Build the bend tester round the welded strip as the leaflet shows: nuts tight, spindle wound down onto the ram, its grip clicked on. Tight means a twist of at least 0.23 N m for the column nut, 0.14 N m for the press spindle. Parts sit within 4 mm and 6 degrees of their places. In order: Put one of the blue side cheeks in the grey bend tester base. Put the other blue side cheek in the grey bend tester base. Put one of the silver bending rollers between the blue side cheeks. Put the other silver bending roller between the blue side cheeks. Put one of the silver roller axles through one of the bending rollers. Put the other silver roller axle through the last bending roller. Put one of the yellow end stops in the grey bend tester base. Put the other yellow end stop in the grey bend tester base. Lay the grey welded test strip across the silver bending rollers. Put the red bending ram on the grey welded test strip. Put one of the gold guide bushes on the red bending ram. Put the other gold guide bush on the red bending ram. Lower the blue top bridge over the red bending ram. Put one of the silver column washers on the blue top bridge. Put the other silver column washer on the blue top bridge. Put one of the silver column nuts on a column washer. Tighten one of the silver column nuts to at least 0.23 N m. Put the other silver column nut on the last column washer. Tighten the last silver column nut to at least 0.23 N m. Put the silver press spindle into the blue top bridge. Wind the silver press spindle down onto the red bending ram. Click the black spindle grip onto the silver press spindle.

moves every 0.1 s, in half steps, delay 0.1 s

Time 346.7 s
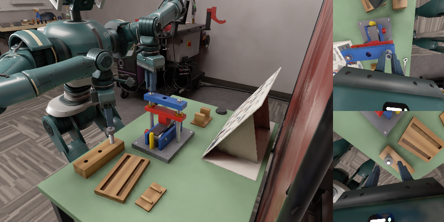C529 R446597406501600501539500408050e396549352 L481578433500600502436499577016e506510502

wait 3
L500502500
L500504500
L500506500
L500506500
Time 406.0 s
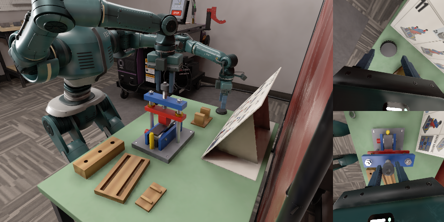C529 R496574420500600502598500481037e432509385 L568619480498600498490498401075e518555539

R500500500500402500500
R500500500500398500500
R500500500500398500500
R500500500500400500500
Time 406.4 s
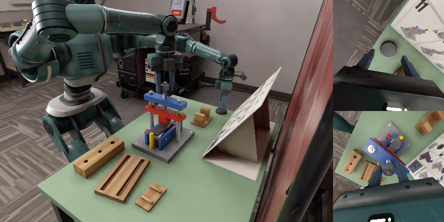C529 R497574420499600502589500546037e433513383 L568620480498600498490498401075e518555539

R500500500500400500500
R502500500500400500500e504512496
R502500500500398500500
R500500502500400500500
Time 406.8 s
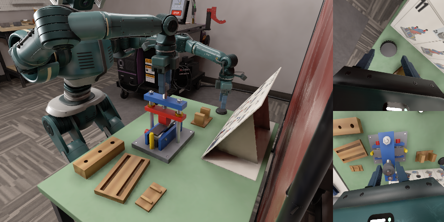C529 R499574421498600501522500598037e434517381 L568619480498600498490498401075e518554539

R498500500500400500500
R500500500500400498500
R500500500500400500500
R500500500500400500500
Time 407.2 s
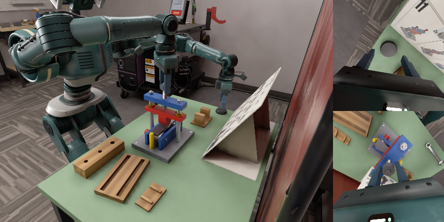C529 R498574423499600499447500585037e435521379 L568620480498600498490498401075e518555539

R500500500500400500500
R500500500500402500500
R500500500500400500500e502508498
R500500500500400500500
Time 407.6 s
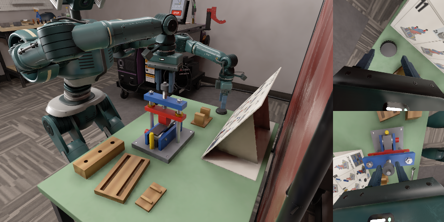C529 R498574424500600499403500524037e436524379 L568620480498600498490498401075e518554539

R500500500500400500500
R500500500500398500500
R500500500500398500500
R500500500500400500500
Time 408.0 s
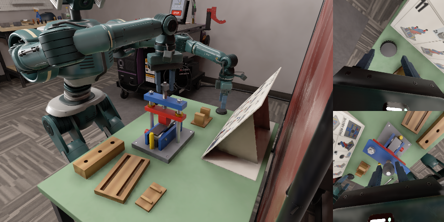C529 R496573424501600499414500449037e436527378 L568620480498600498490498401075e518554539

R500500500500400500500
R500498500500400500500
R500500500500400500500
R500500502500410500500
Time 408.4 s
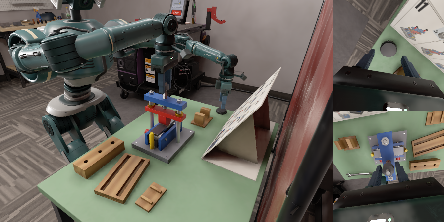C529 R495573423502600500474500404037e437530378 L568620480498600498490498401075e518554539

R500500502498426500500
R500500500498446500500e500496502
R500500500500468500500
R500500500500484500500
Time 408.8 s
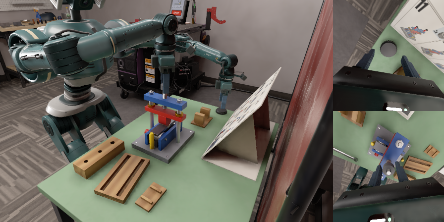C529 R495573422502600500524500403037e437531378 L568620480498600498490498401075e518555539

R500500500
hold
hold
R500500500500500500463
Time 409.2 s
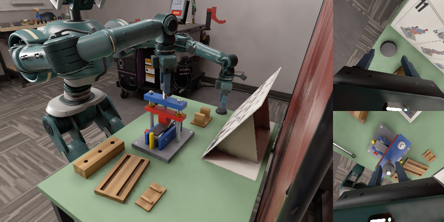C529 R495573422501600500528500404037e437531378 L568620480498600498490498401075e518555539

hold
hold
hold
R500500500500514500500
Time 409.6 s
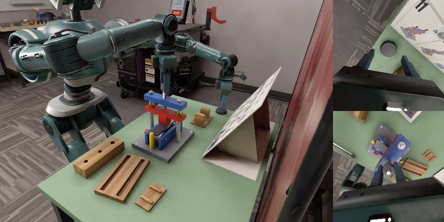C529 R495573422501600500528500404029e437531378 L568620480498600498490498401075e518555539

R500500500500534500500
R500500500500560500500
R500500500500584500500
R500500500500600500500
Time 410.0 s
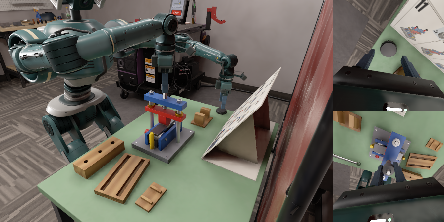C529 R495573423501600499484500401029e437530378 L568620480498600498490498401075e518555539

R500500500500604500500
R500500500500604500500
R500500500500604500500
R500500500500604500500e494482502
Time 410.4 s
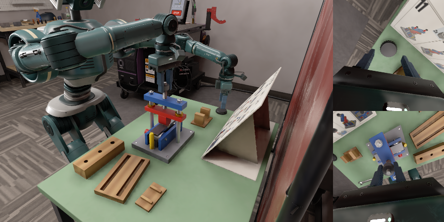C529 R496573424501600499418500442029e437528378 L568620480498600498490498401075e518555539

R500500500500604500500
R500500500500604500500
R500500500500606500500
R500500500500604500500
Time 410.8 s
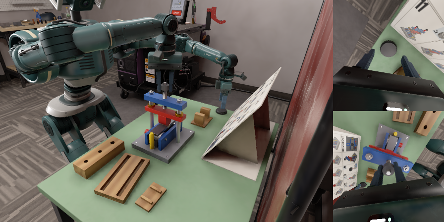C529 R497573424499600499402500519029e436524379 L568619480498600498490498401075e518555539

R502500500500604500500
R502500500500604500500
R502500500500606500500e496478504
R502500500500604500500
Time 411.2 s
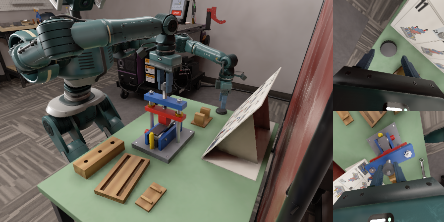C529 R498574423499600499438500578029e435522379 L568619480498600498490498401075e518555539

R500500500500604500500
R500500500500606500500
R502500500500604500500
R502500500500604500500
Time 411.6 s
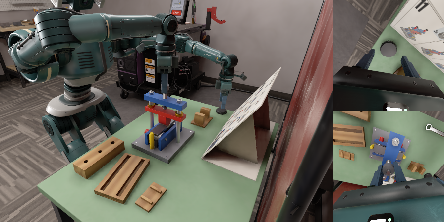C529 R498574422499600500513500599029e434518380 L568620480498600498490498401075e518554539

R502500500500606500500
R502500500500604500500e495476512
R502500498500604500500
R502500498500604500500
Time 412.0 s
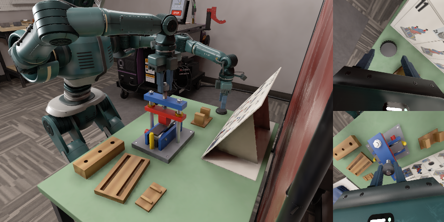C529 R497574421499600501586500552029e433513383 L568620480498600498490498401075e518555539

R502500498500606500500
R502500498500606500500
R502500498500604500500
R500500498500594500500
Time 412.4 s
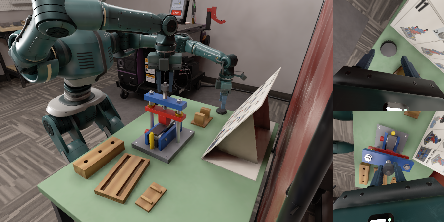C529 R496574421501600501596500474029e432508385 L568619480498600498490498401075e518555539

R500500498500578500500
R500500498500556500500
R500500498500532500500
R500500498500514500500
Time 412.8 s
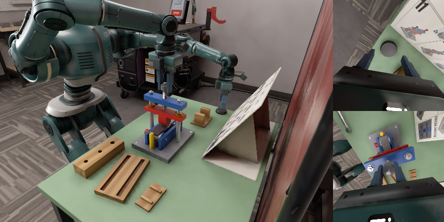C529 R495574421501600501576500435029e431505387 L568620480498600498490498401075e518555539

R500500498500506500500
hold
hold
R500500498500498500514
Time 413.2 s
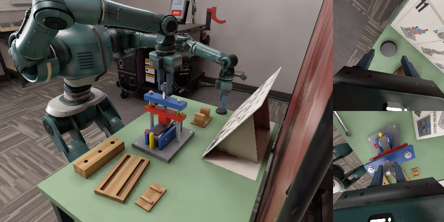C529 R495574421501600501574500433029e431505387 L568620480498600498490498401075e518555539

R500500498500498500508
R500500500
hold
R500500502500488500500
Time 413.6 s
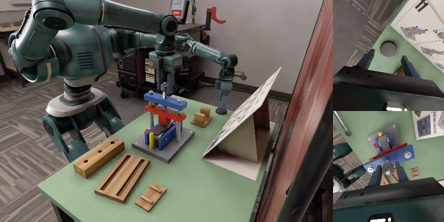C529 R495574421501600501574500433037e431505387 L568620480498600498490498401075e518555539

R500500500500466500500
R500500500500440500500
R500500500500416500500e504514492
R500500500500400500500
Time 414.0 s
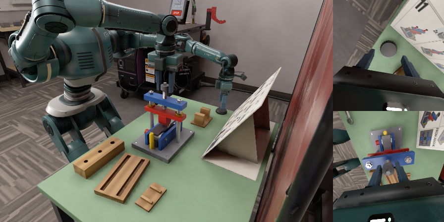C529 R496574421501600501593500462037e432507386 L568620480498600498490498401075e518555539

R500500500500396500500
R500500500500396500500
R500500500500398500500
R500500500500396500500
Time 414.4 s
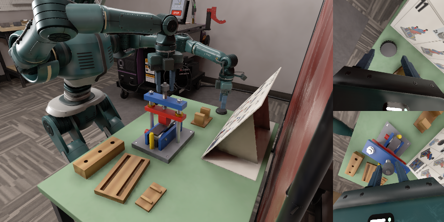C529 R497574420499600502588500548037e433513383 L568620480498600498490498401075e518555539

R500500500500396500500
R500500500500394500500
R500502500500396500500
R500500500500396500500e502512496
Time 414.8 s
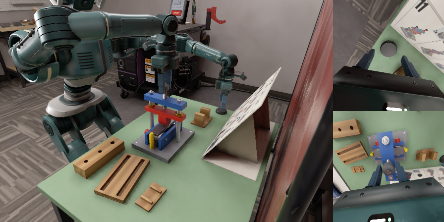C529 R498574421498600501526500597037e434518381 L568620480498600498490498401075e518555539

R500500500500396500500
R500500500500396498500
R500500500500396500500
R500500500500396500500
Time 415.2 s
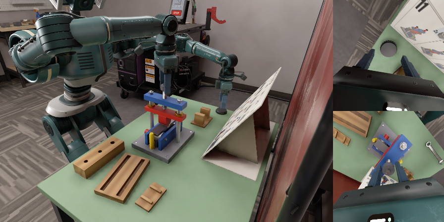C529 R498574423499600499449500586037e435521380 L568620480498600498490498401075e518555539

R500500502500396500500
R500500500500396500500
R500500500500394500500e502510498
R500502498500396500500
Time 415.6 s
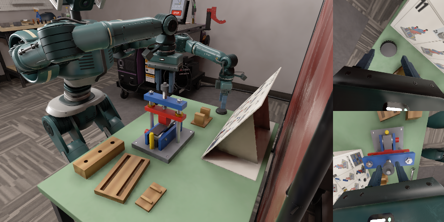C529 R498574424500600499402500522037e436525379 L568620480498600498490498401075e518555539

R500500500500396500500
R500500500500396500500
R500500500500396500500
R500500500500396500500
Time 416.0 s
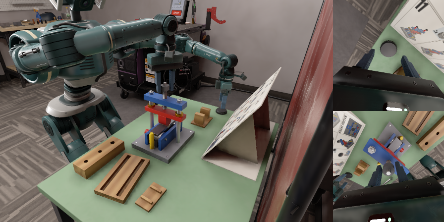C529 R496574424501600499416500445037e436528378 L568620480498600498490498401075e518555539

R500502500500396500500
R500500500500396500500e502504500
R500500500500396500500
R500500500500406500500
